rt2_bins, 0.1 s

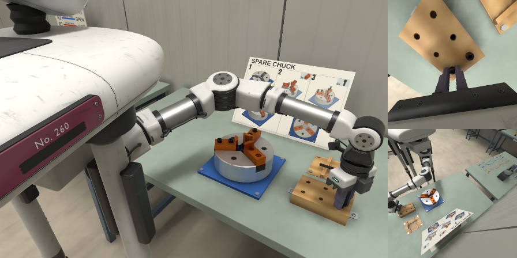R 460 -572 902, 0 1 -100, 70 -71 0, 15. Base. Camera -150 -406 1463, 79 33 -52, 36 -93 -4

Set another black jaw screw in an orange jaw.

0 128 128 134 128 128 128 255 128 128 128
